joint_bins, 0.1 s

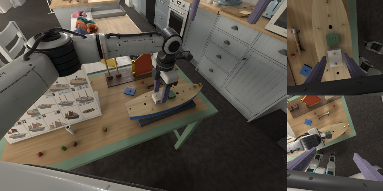R joints 123 16 -89 57 -67 115 -133, 502 -121 474, 0 0 -100, 0 -100 0, 128. L joints 87 6 -93 70 88 -87 5, 511 -5 139, 0 1 -100, -85 -52 -1, 60. Torso joints 409. Base. Head 9 51. Camera 146 12 572, 62 10 -77, 16 -99 0

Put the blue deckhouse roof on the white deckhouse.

128 128 128 128 128 128 128 255 133 130 129 128 132 125 131 120 128 128 128 128 128 128
